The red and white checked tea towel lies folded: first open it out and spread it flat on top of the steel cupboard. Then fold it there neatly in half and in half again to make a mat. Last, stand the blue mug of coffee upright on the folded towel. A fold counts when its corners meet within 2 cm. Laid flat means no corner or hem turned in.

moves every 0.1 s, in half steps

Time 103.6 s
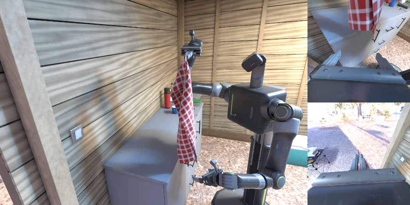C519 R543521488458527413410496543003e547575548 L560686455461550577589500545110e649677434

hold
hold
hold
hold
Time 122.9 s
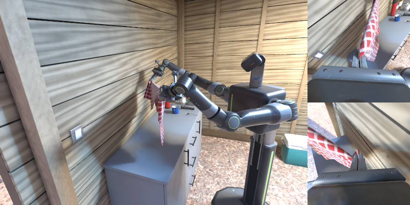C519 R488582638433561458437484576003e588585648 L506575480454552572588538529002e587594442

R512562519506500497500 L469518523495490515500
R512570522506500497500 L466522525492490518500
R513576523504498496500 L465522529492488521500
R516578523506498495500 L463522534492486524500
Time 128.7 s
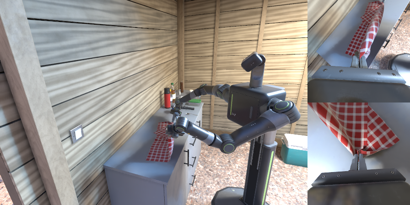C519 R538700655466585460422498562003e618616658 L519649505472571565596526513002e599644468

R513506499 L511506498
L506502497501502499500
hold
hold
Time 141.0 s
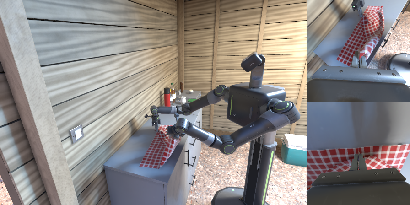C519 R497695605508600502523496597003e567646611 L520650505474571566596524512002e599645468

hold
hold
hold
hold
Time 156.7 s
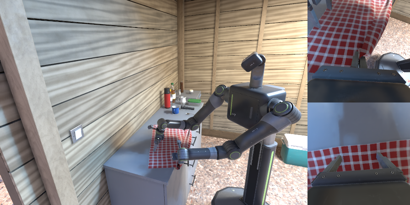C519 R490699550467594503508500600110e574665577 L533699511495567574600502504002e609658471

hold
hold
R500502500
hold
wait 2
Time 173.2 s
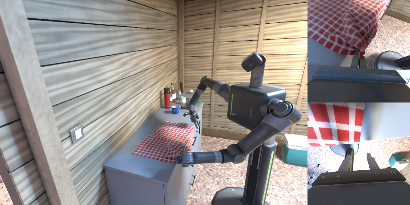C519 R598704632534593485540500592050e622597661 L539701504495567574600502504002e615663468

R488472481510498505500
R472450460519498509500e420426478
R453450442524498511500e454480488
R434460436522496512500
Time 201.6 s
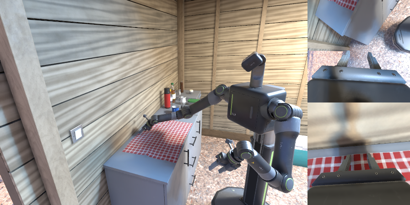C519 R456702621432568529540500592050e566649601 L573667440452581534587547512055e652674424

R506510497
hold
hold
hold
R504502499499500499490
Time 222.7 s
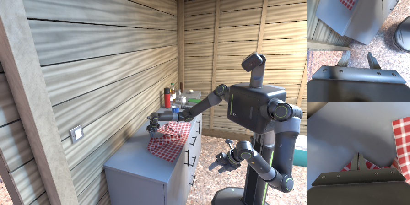C519 R484697589481595524579500562003e565653593 L573667440452581534587547512055e652674424

R520424460525504515500
R524420452529506520500
R524420446530508524500
R526428439530508524500
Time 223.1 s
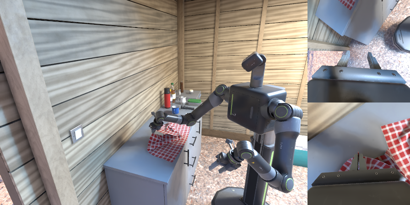C519 R488682580470585542581500559003e568659584 L573667440452581534587547512055e652674424

R532438434529508523500
R535450425524508521500
R538462420520508519500
R541476414516508515500
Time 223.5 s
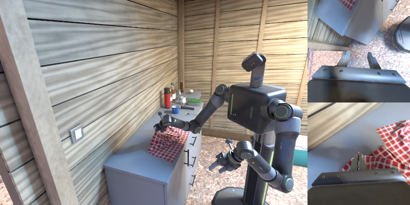C519 R495671564460571558584503554003e574665564 L573667440452581534587547512055e652674424

R544488414511508512500
R543502416507508510500
R543514416504508507500
R540528418504510504500
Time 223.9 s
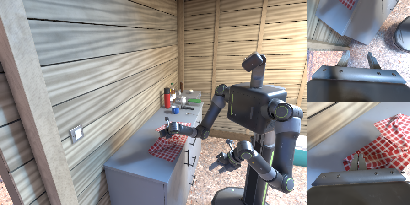C519 R506672542459564566587507548003e584667544 L573667440452581534587547512055e652674424

R538540423503510503500
R536550430504510499500
R534558437506510497500
R530564443509510498500
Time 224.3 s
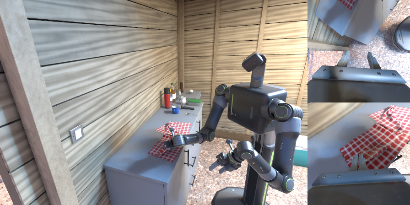C519 R513684526465560572591504541003e590665531 L573667440452581534587547512055e652674424

R525564453507508496500
R520554463506506497500
R517544474503504497500
R509524486
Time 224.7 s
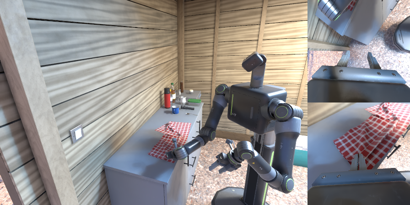C519 R517695519469557576593500537003e589660525 L573667440452581534587547512055e652674424

R503506497499500499500
hold
hold
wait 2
R503498506
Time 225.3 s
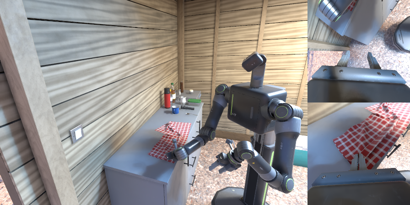C519 R517696518470558576593500537003e588659525 L573667440452581534587547512055e652674424

R501498507
hold
hold
hold
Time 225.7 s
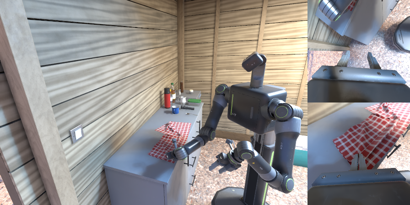C519 R517696518470558576593500537003e589660525 L573667440452581534587547512055e652674424

R507506499504500502500
R512514492506500503500
R513514491506500503500
R510512493506500503500
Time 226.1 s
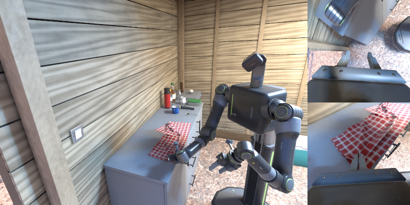C519 R519699516469554578593500537003e589659524 L573667440452581534587547512055e652674424

R506508497
hold
R503498503
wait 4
R503498503500500500540
R503498503500500500540
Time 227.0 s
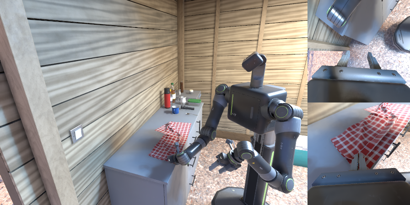C519 R519700516468553579593500537003e589658523 L573667440452581534587547512055e652674424

R503498503500500500540
R503498503500500500540
R501498504500500500527
hold
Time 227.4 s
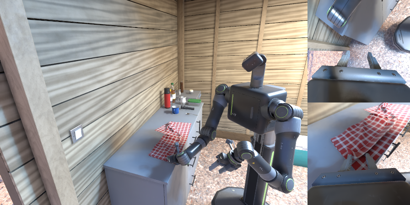C519 R519700516468553579593500537042e589658523 L573667440452581534587547512055e652674424

hold
hold
hold
hold
R507480475488498487491
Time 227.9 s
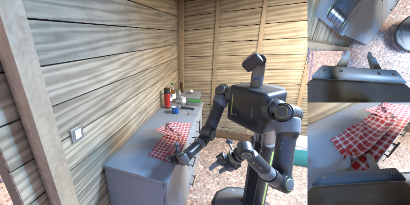C519 R519700516469553579593500537049e589658523 L573667440452581534587547512055e652674424

R509462454474496475500
R497448479471488480500
R481444520471482491500
R468450554478476496500
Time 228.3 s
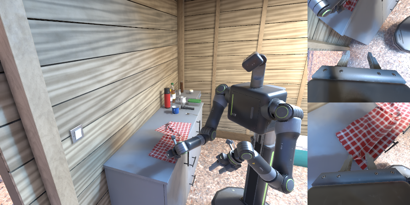C519 R518689511471572563589496546040e589660525 L573667439452581534587547512055e652674424

R452466584490472498500
R444480605499470496500
R445486615508468490500
R456488618513468488500
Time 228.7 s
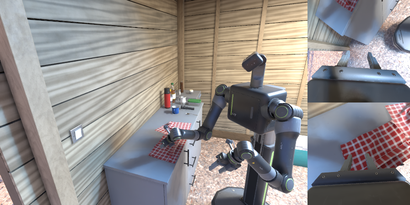C519 R506684533461575553576494565040e586667541 L573667440452581534587547512055e652674425

R474488620513468491500
R491488624513466491500
R508490625514466485500
R514492622511468479500
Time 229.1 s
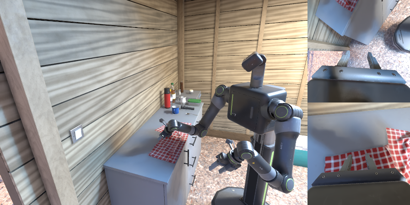C519 R503682560454574549555480581040e586673565 L573667440452581534587547512055e652674424

R515494621503468476500
R511500620494468473500
R504508618487468468500
R496514614482468462500
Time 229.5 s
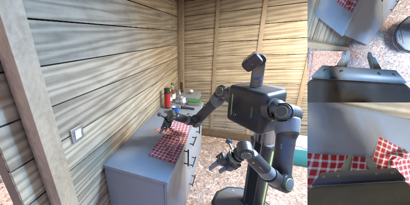C519 R505682586460584536527473592040e584667601 L573667440452581534587547512055e652674424

R489520610481472455500
R483522607480474456500
R478522601475474466500
R480522594473478476500
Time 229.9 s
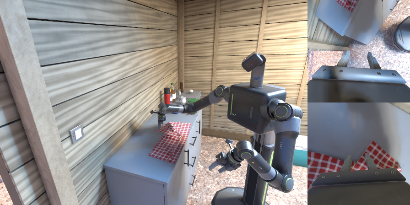C519 R500688611483597515500485599040e579648623 L573667440452581534587547512055e652674424

R485518581477482486500
R487516566483486493500
R489514550490492498500
R494508535494496500500
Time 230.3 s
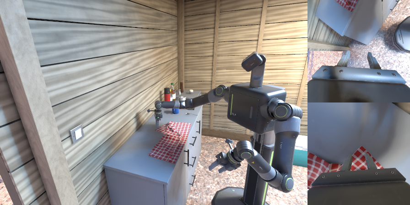C519 R496692627490599500489499599040e576640627 L573667440452581534587547512055e652674424

hold
R501498501
hold
hold
hold
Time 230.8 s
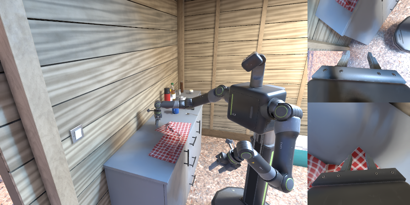C519 R496692629490599499488500599040e575639627 L573667440452581534587547512055e652674424

hold
R504496496
hold
R503496497
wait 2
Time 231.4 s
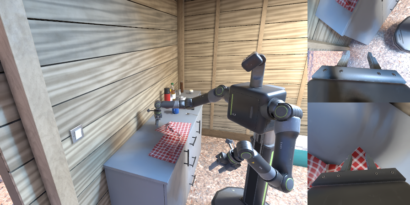C519 R496692628490599499488500599040e575639627 L573667440452581534587547512055e652674424

R503520497501508499500
R501542499500516497500
R500544497499514499500
R501534499500510500500
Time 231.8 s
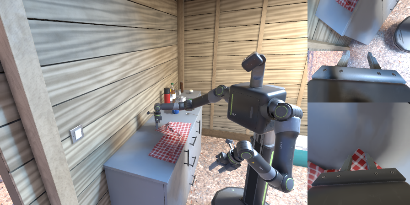C519 R495700628491600499496500600040e574642623 L573667440452581534587547512055e652674424

R504526499
R504518499
R504510499
hold
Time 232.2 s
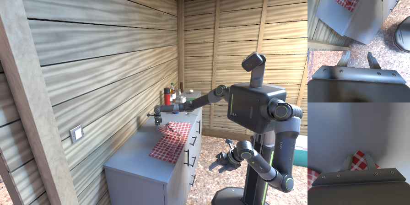C519 R496704628491600500498500600040e574644621 L573667440452581534587547512055e652674424

hold
hold
R503502497500500500490
R503502497500500500490
R503500497500500500490
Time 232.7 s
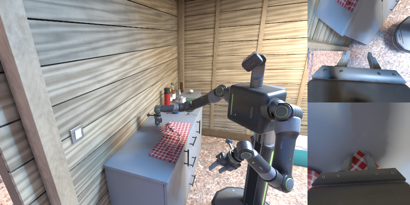C519 R496704628491600500498500600037e574644621 L573667440452581534587547512055e652674424

R504502499500500500490
R503502500500500500490
R503500500500500500490
R503502497500500500490
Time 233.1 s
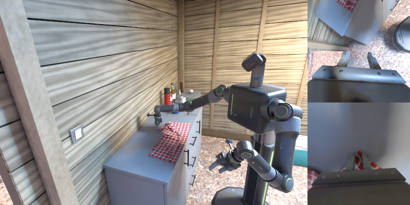C519 R496704628491600500498500600021e574644621 L573667440452581534587547512055e652674424

R503502497500500500490
R503500497500500500490
R504500499500500500490
R504502499500500500494
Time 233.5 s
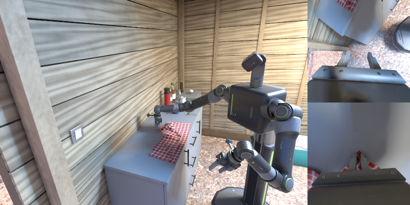C519 R496704628491600500498500600011e574644621 L573667440452581534587547512055e652674424

R504502499500502500494
R504500499500502500494
hold
hold
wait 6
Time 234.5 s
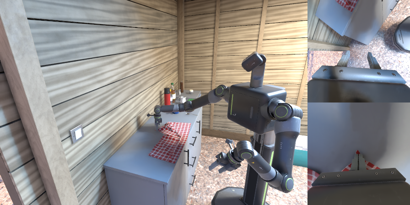C519 R496704628491600500499500600001e574644621 L573667440452581534587547512055e652674424

hold
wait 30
R504488499
R506476500
R514466504500500506500
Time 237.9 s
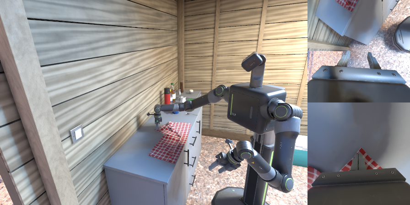C519 R496701628491600500499500600001e574643622 L573667440452581534587547512055e652674424

R521462505501500510500
R528462507501500510500
R527466506501500510500
R517478501501500507500
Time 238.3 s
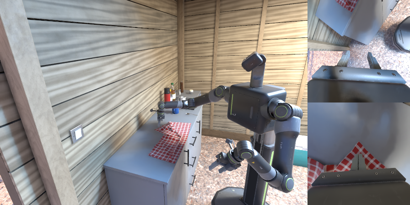C519 R501694630483599502499498600001e583641633 L573667440452581534587547512055e652674424

R507492499
hold
hold
R503496497500500500540
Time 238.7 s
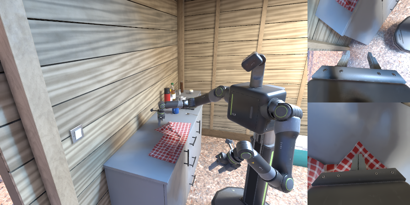C519 R501694630483599501499498600001e584641634 L573667440452581534587547512055e652674424

R504496499500500500540
R503498500500500500540
R503498500500500500540
R501498499499500501540
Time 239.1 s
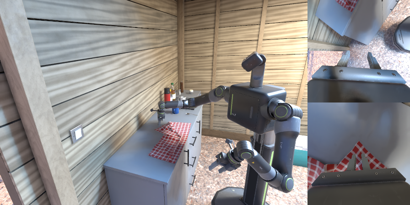C519 R501694630483599501499499600023e584640634 L573667440452581534587547512055e652674424

R503498500500500500528
hold
R503496497
hold
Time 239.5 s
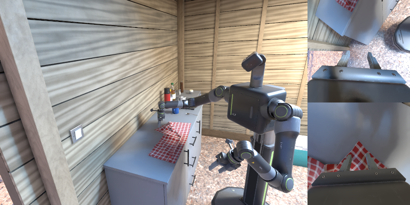C519 R501694630483599501499499600044e584640634 L573667440452581534587547512055e652674424

hold
R500500500500500503500
R489514499498502507500
R477530499498504510500
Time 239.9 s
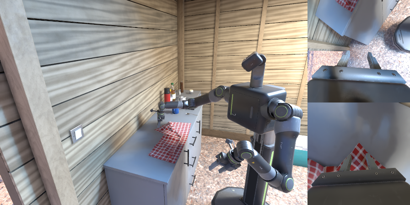C519 R499696630480598501500499600044e584641633 L573667440452581534587547512055e652674424

R479534498498504510500
R489532497498502507500
R497526500
R503520500501502501500
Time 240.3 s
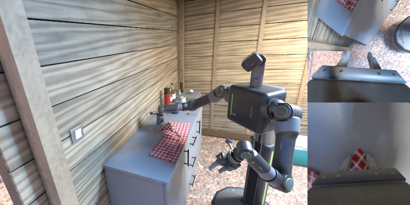C519 R496703629476597500502501600044e583645629 L573667440452581534587547512055e652674424

hold
R504502499
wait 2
R501502499500500500490
R501502499500500500490
R504502499500500500490
